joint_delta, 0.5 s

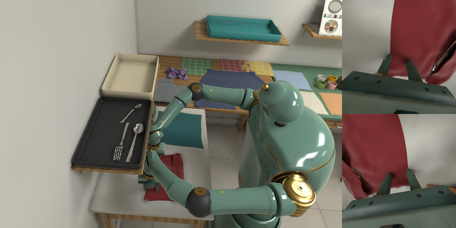R joints 106 12 -119 68 -96 77 -60, 591 -90 13, 0 0 -100, 100 0 0, 40. L joints 102 12 -111 68 122 -83 -11, 586 72 13, 0 0 -100, -100 0 0, 41. Torso joints 246. Base. Camera 519 647 1028, 0 -74 -68, -100 -5 5

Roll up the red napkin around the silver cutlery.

R504509499526494494519487 L503511496529491507515486 B500500500
